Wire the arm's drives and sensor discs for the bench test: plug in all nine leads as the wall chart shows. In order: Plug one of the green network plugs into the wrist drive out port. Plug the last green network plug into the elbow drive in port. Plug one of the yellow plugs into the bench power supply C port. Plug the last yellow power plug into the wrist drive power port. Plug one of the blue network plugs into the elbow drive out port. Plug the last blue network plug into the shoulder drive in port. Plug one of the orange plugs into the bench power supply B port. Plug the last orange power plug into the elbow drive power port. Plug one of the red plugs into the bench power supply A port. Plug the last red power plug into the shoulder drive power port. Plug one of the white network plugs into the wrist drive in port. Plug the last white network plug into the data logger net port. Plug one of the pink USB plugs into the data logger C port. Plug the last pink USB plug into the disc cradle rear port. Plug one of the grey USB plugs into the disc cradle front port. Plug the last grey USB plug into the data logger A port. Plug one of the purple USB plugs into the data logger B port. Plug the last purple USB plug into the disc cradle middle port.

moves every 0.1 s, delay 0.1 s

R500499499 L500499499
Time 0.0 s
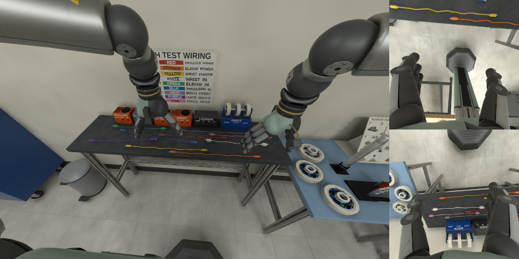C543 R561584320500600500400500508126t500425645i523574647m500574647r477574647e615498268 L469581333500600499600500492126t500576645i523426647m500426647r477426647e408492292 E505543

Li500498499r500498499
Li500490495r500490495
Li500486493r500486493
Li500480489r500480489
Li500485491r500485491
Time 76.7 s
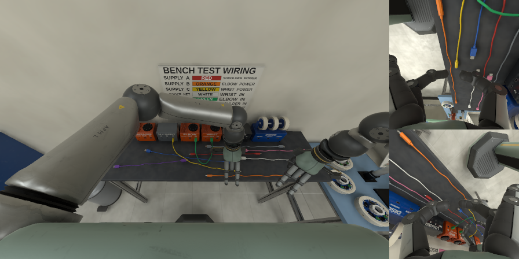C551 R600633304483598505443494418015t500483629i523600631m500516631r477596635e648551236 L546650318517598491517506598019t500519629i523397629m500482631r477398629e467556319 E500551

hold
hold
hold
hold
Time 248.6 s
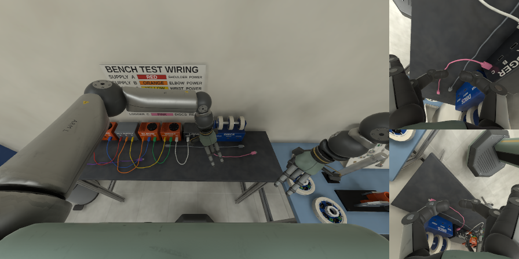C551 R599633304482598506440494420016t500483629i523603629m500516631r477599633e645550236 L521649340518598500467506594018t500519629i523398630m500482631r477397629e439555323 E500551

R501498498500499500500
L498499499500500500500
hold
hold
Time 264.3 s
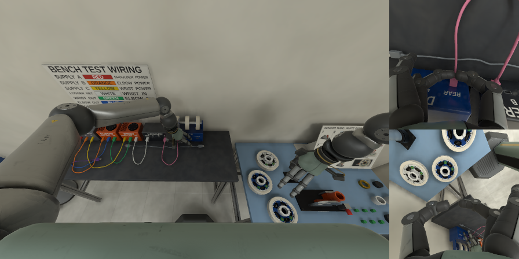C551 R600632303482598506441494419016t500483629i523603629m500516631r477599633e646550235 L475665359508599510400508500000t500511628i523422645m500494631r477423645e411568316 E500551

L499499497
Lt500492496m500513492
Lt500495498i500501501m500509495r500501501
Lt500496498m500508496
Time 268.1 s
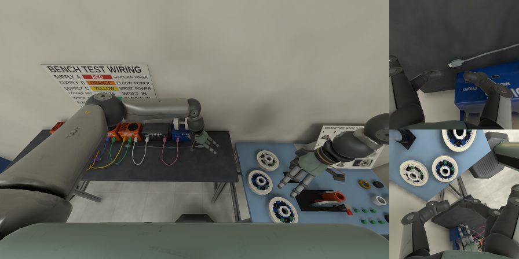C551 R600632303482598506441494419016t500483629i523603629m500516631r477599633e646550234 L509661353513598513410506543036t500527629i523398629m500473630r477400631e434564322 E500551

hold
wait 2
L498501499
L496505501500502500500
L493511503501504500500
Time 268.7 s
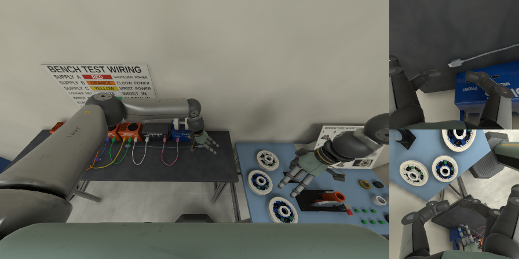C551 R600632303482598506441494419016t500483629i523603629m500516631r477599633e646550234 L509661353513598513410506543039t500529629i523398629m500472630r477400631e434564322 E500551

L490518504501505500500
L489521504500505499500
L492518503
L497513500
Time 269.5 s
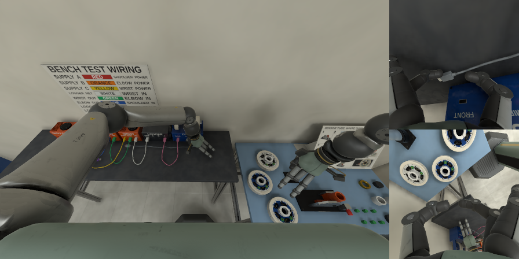C551 R600632303482598506441494419016t500483629i523603629m500516631r477599633e646550234 L505674356514598513414506550039t500529629i523398629m500472630r477400631e433570320 E500551

hold
L498501496t500496501m500503500r500498498
L498500494t500492501m500507500
L498500495t500489501m500510500
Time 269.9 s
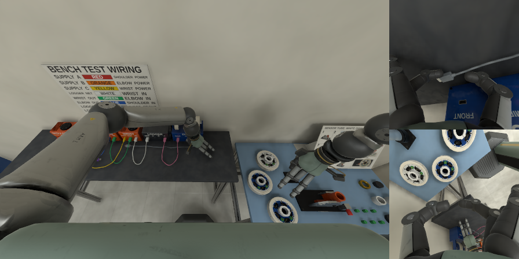C551 R600632303482598506441494419016t500483629i523603629m500516631r477599633e646550234 L505674355514598513414506550036t500527628i523398629m500473630r477400632e433570320 E500551

Lt500492500r500497497
Lt500500499m500503498r500498498
Lt500498498i500503503m500507496r500501500
Lt500494496i500507505m500513493r500503503
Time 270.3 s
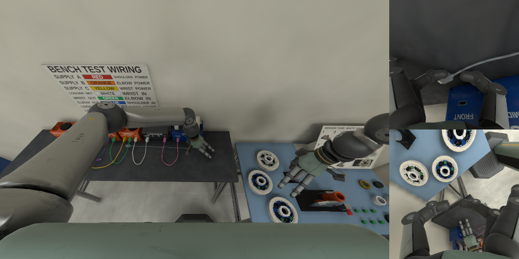C551 R600632303482598506441494419016t500483629i523603629m500516631r477599633e646550234 L505674354514598513414506550021t500520628i523398629m500482630r477401633e433571320 E500551

Lt500493497i500508506r500505504
Lt500492497i500506505m500510496r500505503
Lt500493498i500506505m500506499r500505503
Lt500494499i500506505m500505500r500505503
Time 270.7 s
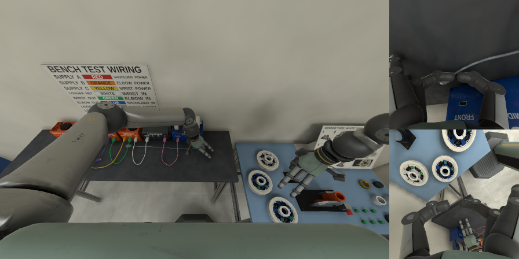C551 R600632303482598506441494419016t500483629i523603629m500516631r477599633e646550234 L505674354514598513414506550001t500513625i523403634m500494624r477408638e432571320 E500551

L499500499t500504504i500497497m500490507r500489491
Lt500505504i500495496
Li500494495r500489491
Li500494495m500491506
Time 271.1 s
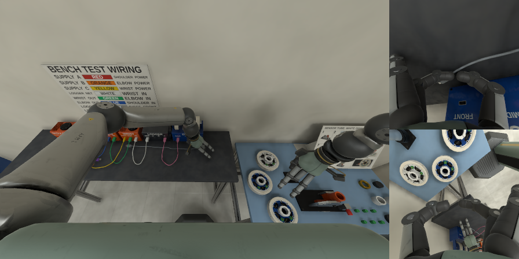C551 R600632303482598506441494419016t500483629i523603629m500516631r477599633e646550234 L505674354515598513414506550005t500514628i523402633m500492626r477401632e432571320 E500551

Lm500491506
Lm500490506
Lm500490507
Lm500498501
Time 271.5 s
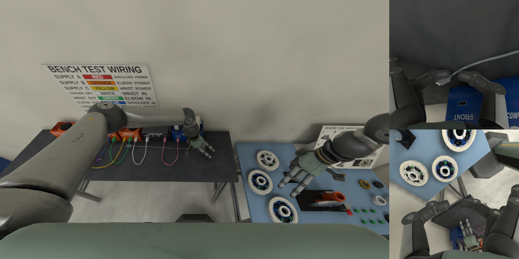C551 R600632303482598506441494419016t500483629i523603629m500516631r477599633e646550234 L505674354514598513414506550014t500516628i523397629m500484631r477398629e432571320 E500551

Lm500500501
Lm500501500
L499500498499501499500
L499500498498502498500m500501500
L499499498498504497500m500501500
L499499496497509496500m500501499
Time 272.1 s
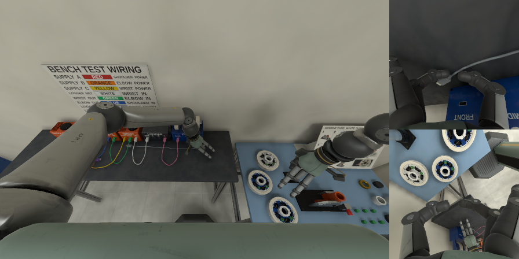C551 R600632303482598506441494419016t500483629i523603629m500516631r477599633e646550234 L505674354516598511414508551014t500516628i523397629m500484631r477398629e432571320 E500551

L499499495497513496500t500501501
L499500494498515498500
L501500493500517499500
L502500492500518500500
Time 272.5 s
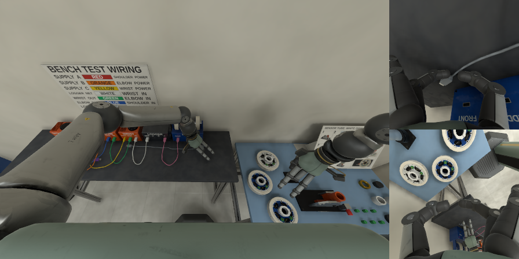C551 R600632303482598506441494419016t500483629i523603629m500516631r477599633e646550234 L505673353521598504425513565013t500516628i523397629m500485630r477398629e430570320 E500551

L501500493500517501500
L500500494502515501500t500500502
L500501494503513502500e507493502
L500501495503509502500
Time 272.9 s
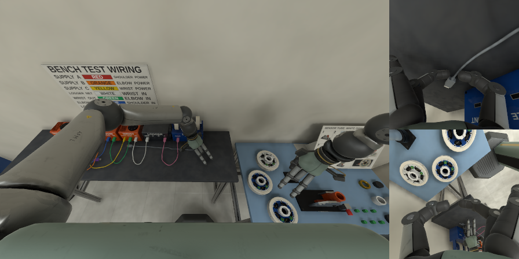C551 R600632303482598506441494419016t500483629i523603629m500516631r477599633e646550234 L505673350521598500443512582013t500516629i523397629m500485630r477398629e431568321 E500551

L500501496502505502500
hold
L500501498
hold
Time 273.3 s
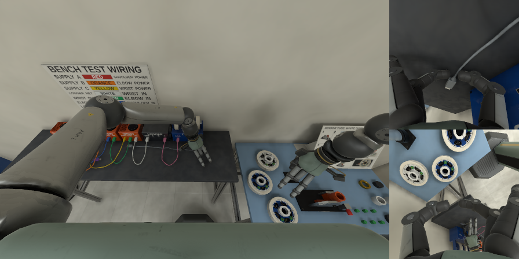C551 R600632303482598506441494419016t500483629i523603629m500516631r477599633e646550234 L505674349518598502451508587013t500516629i523397629m500485630r477398629e433566321 E500551

hold
L503501500t500498500m500503500
L506501501t500495500m500505500
L505501501
Lm500505500
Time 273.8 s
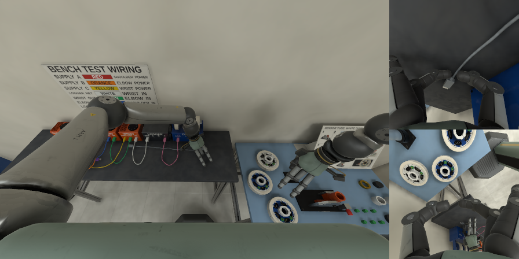C551 R600632303482598506441494419016t500483629i523603629m500516631r477599633e646550234 L507674350518598502451508587007t500513629i523397629m500488630r477398629e435566321 E500551

L500500499t500497500m500505500
Lt500497500m500505500
Lt500497500m500505500
Lt500496500m500506499
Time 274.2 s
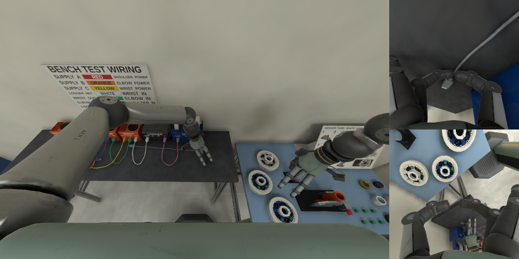C551 R600632303482598506441494419016t500483629i523603629m500516631r477599633e646550234 L507674350518598501451508587000t500510629i523397629m500492631r477398629e435566321 E500551

Lt500496500m500506499
Lt500500499m500502499
Lt500496497i500501501m500508495r500501502
Lt500493495i500504504m500513491r500503503
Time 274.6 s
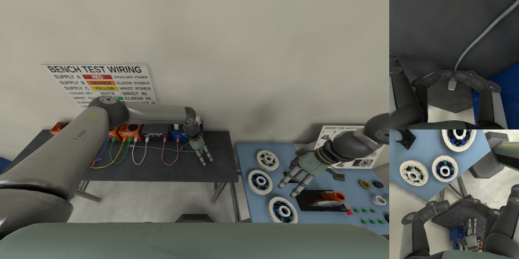C551 R600632303482598506441494419016t500483629i523603629m500516631r477599633e646550234 L507674350518598501451508587000t500510629i523397629m500494632r477398629e435566321 E500551

L499499499t500490494i500508506m500517489r500506505
L499492497501500500500i500508506r500506505
L500484496i500506505m500516489r500506505
L500480495501500500500t500491495i500507504m500514491r500506505
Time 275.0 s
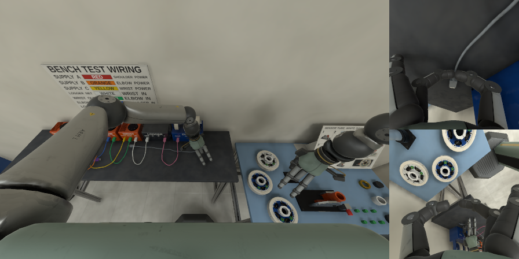C551 R600632303482598505441494419016t500483629i523603629m500516631r477599633e646550234 L507672349518598502451507587000t500509629i523405635m500494631r477403634e434565321 E500551

L499481495501500500500t500494497i500507504m500510494r500507505
L499487497t500495497i500507504m500508495r500507504
Li500507504r500507504
Li500507504r500507504
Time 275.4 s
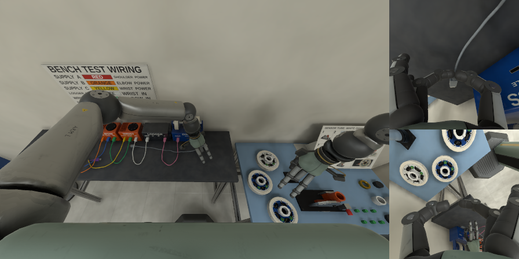C551 R600632303482598506441494419016t500483629i523603629m500516631r477599633e646550234 L507665348518598503451506587000t500510630i523413640m500494632r477411640e432562322 E500551

Li500507504r500507504
L499499499i500506503r500507504
hold
L499495499
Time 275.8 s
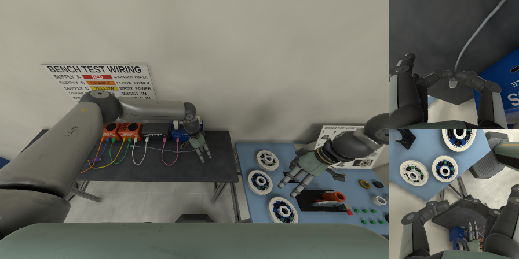C551 R600632303482598506441494419016t500483629i523603629m500516631r477599633e646550234 L507666348518598503451506587000t500510630i523421644m500494632r477419644e432561322 E500551

L499487499
L503476496500501500500r500501500
L510467489500504500500
L517462482500506500500r500501500
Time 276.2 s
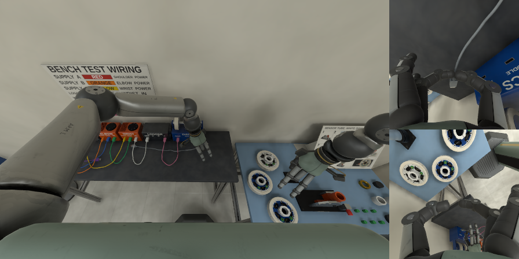C551 R600632303482598505441494419016t500483629i523603629m500516631r477599633e646550234 L509658347518598503452506588000t500510630i523422645m500494632r477421645e432558322 E500551

L521461479500508500500r500501500e513476503
L522460481500508500500e515474502
L522458485500509500500
L520455490500509500500
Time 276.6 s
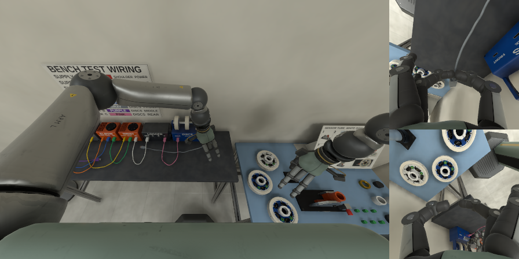C551 R600632303482598506441494419016t500483629i523603629m500516631r477599633e646550234 L518641339519598501463506593000t500510630i523422645m500494632r477423645e435548323 E500551

L518453494500508500500
L518453496499508500500
L518452497499508500500e520469495
L518451497500508500500e521460491
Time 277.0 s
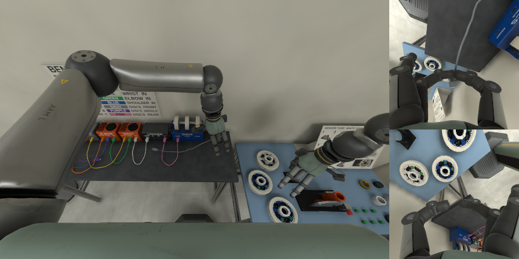C551 R600632303482598505441494419016t500483629i523603629m500516631r477599633e646550234 L526621337519598498475506597000t500510630i523422645m500494632r477423645e442537322 E500551

L518452497500509500500e521461489
L517453497500508500500e521466488
L516455497500507500500e520463484
L512459497500506500500
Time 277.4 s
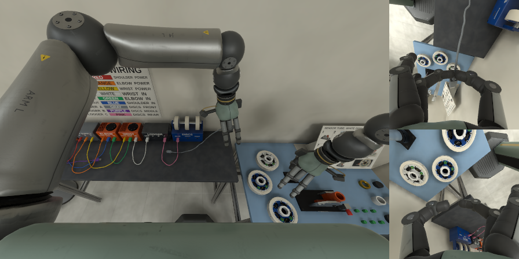C551 R600633303482598506441494419016t500483629i523603629m500516631r477599633e645550234 L534601336518598496487506599000t500510630i523422645m500494632r477423645e450521318 E500551

L507463498500504500500
L504468498500502500500e509482489
L502473499500502499500e507479487
L500476499e506480487
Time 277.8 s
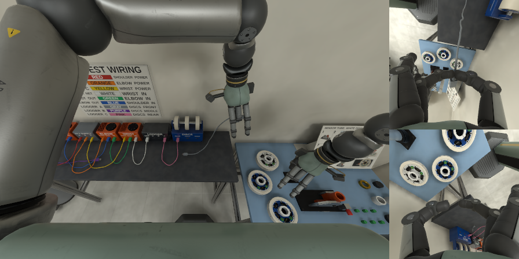C551 R600632303482598506441494419016t500483629i523603629m500516631r477599633e645550234 L538586336518598495493506600000t500510630i523422645m500494632r477422645e455509312 E500551

L499477498500500500500
L499478498
L499479499
L498480499
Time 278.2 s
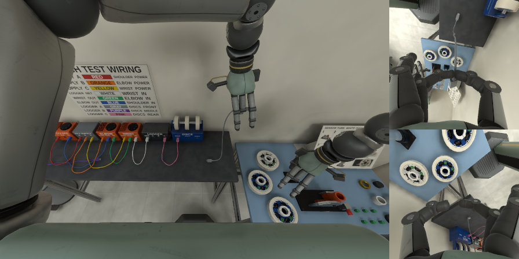C551 R600632303482598506441494419016t500483629i523603629m500516631r477599633e645550234 L538576336518598495493506600000t500510630i523422645m500494632r477423645e456501307 E500551

L498482499e505486489
L498487498e505487490
hold
hold
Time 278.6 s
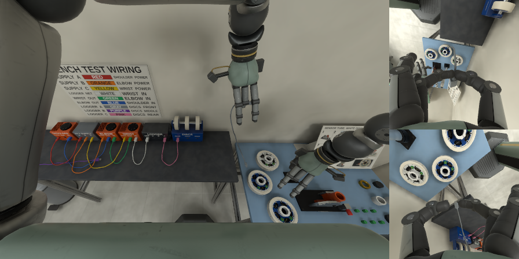C551 R600632303482598506441494419016t500483629i523603629m500516631r477599633e645550234 L538570336518598495493506600000t500510630i523422645m500494632r477423645e457496303 E500551

L499500499
hold
hold
hold
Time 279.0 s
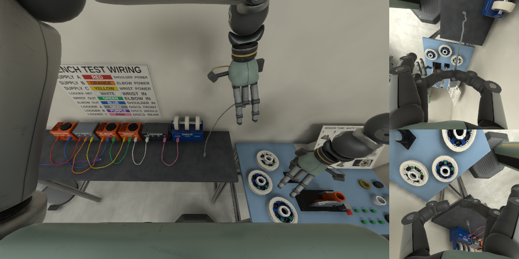C551 R600633303482598505441494419016t500483629i523603629m500516631r477599633e645550234 L538570336518598495493506600000t500510630i523422645m500494632r477423645e457496303 E500551

hold
hold
hold
hold
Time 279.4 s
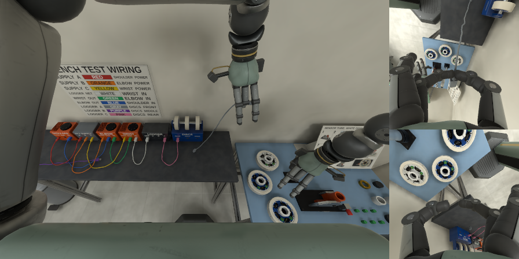C551 R600632303482598506441494419016t500483629i523603629m500516631r477599633e645550234 L538570336518598495493506600000t500510630i523422645m500494632r477423645e457496303 E500551

hold
hold
hold
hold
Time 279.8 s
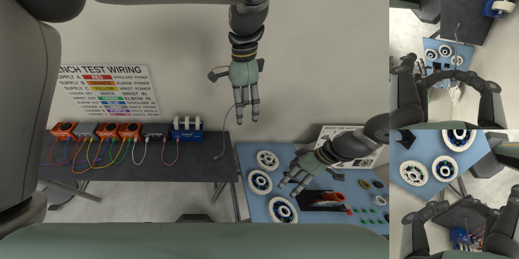C551 R600632303482598506441494419016t500483629i523603629m500516631r477599633e645550234 L538570336518598495493506600000t500510630i523422645m500494632r477423645e457496303 E500551

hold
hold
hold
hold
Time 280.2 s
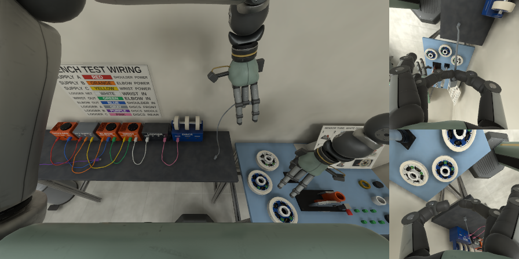C551 R600632303482598506441494419016t500483629i523603629m500516631r477599633e645550234 L538570336518598495493506600000t500510630i523422645m500494632r477423645e457496303 E500551

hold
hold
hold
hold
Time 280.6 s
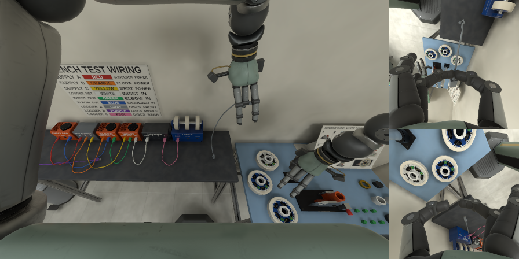C551 R600632303482598506441494419016t500483629i523603629m500516631r477599633e645550234 L538570336518598495493506600000t500510630i523422645m500494632r477423645e457496303 E500551

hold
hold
L492494497
L484489496
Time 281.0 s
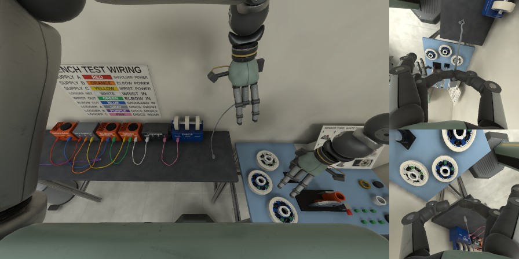C551 R600632303482598506441494419016t500483629i523603629m500516631r477599633e645550234 L538570336518598495493506600000t500510630i523422645m500494632r477423645e457496303 E500551

L476484495
L469482493
L464486493
L462491492
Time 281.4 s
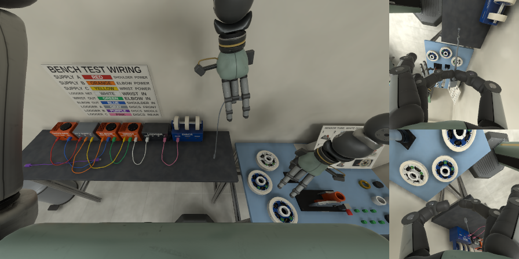C551 R600632303482598506441494419016t500483629i523603629m500516631r477599633e645550234 L527563334518598495493506600000t500510630i523422645m500494632r477422645e448493302 E500551

L462496492
L463498493e468493491
L463498493e469490486
L462498491e469494487
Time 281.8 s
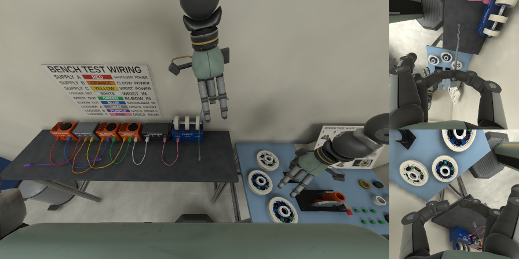C551 R600632303482598505441494419016t500483629i523603629m500516631r477599633e646550234 L511562331518598495493506600000t500510630i523422645m500494632r477423645e432490299 E500551

L462498491
L462498492
L462499493
L461499493
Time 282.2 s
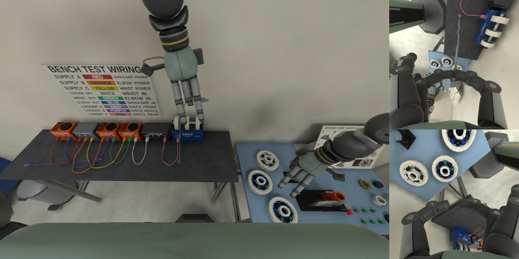C551 R600632303482598506441494419016t500483629i523603629m500516631r477599633e646550234 L495561329518598495493506600000t500510630i523422645m500494632r477423645e417489295 E500551

L462498492
L463498492e474497480
L462498492e476494475
L462498492e477498478
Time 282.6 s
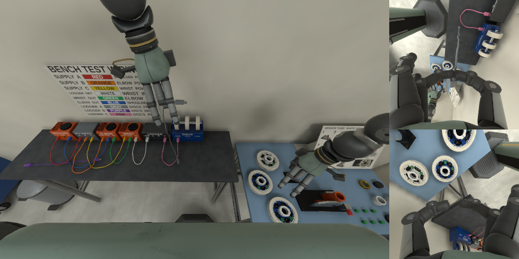C551 R600632303482598505441494419016t500483629i523603629m500516631r477599633e646550234 L479561326518598495493506600000t500510630i523422645m500494632r477423645e403490288 E500551

L462499492e476503482
L462499493
L462498493t500494496m500509494
L461499492t500495497
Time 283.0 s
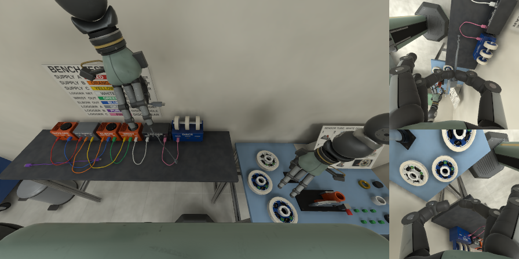C551 R600633303482598506441494419016t500483629i523603629m500516631r477599633e646550234 L463561323518598495493506600000t500510630i523422645m500494632r477423645e392491279 E500551

L462499492t500494496
L463500492t500493496m500511493
L465506492t500492495m500512492e483509484
L471516493m500514491e484512488
